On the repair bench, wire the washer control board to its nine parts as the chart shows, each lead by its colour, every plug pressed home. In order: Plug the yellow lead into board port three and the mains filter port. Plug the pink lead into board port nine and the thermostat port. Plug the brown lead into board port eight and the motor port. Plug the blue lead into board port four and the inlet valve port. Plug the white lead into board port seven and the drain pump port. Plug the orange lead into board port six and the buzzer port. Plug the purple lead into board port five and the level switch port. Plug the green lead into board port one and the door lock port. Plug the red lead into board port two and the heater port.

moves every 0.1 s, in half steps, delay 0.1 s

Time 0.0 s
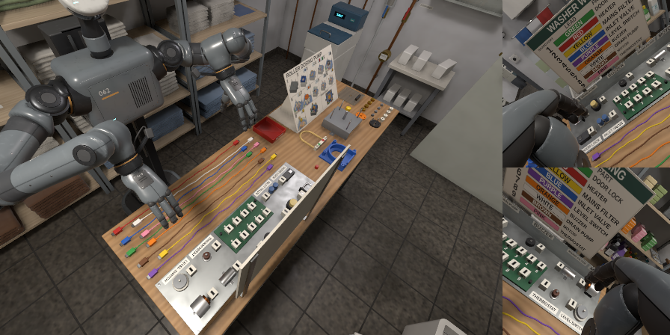C553 R445656331500600500574500433096t517487622i529606624m506607625r482607621e345637323 L493644410500600500425500566096t517513622i529394623m506393625r482393621e492635506

hold
B505500500
B518500500
B533500500
B545500500
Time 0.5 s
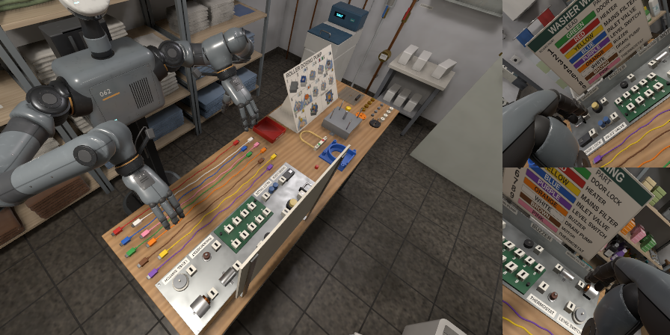C553 R448655328501600500574499433096t517487622i529606624m506607625r482607621e348637321 L495643408501600500425501566096t517513622i529394623m506393625r482393621e495635503

B549500500
B546500499
B537500499
B522500500
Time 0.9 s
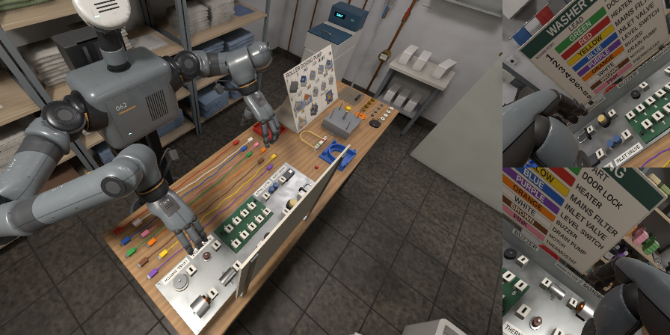C553 R465657313500600501574501433096t517487622i529606623m506607625r482607621e363637307 L513645392499600501425499566096t517513622i529394623m506393625r482393621e510635490

hold
hold
hold
hold
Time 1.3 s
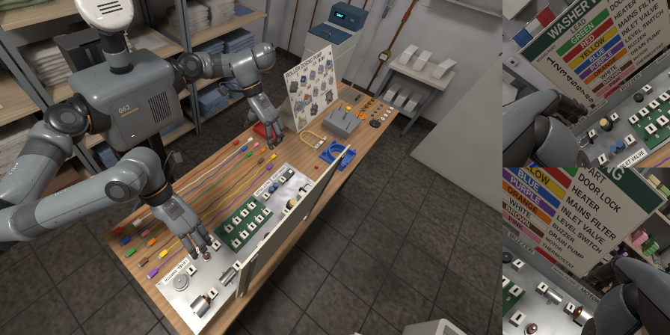C553 R466655312501600500574500433096t517487622i529606623m506607625r482607621e367637304 L514644391500600500425500566096t517513622i529394623m506393625r482393621e514635486

hold
hold
hold
hold
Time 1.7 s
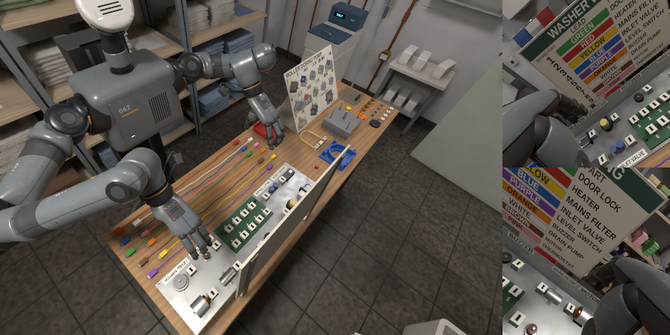C553 R467656311500600500574500433096t517487622i529606623m506607625r482607621e367637304 L515644391500600500425500566096t517513622i529394623m506393625r482393621e514635486

hold
hold
R502498499 L502498499
R500488500e500488500 L500488500e500488500
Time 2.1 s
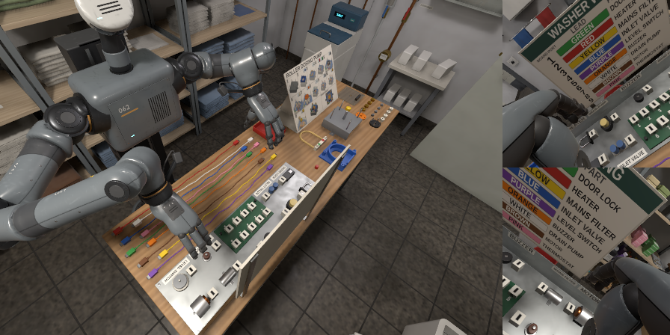C553 R467656311500600500574500433096t517487622i529606623m506607625r482607621e367637304 L514644391500600500425500566096t517513622i529394623m506393625r482393621e514635486

R498476501e498474501 L498474501e500474500
R498462501e498462501 L498464501e500462500
R498454501e502456499 L498454501e500456500
R500448500e504456499 L500448500e503456495
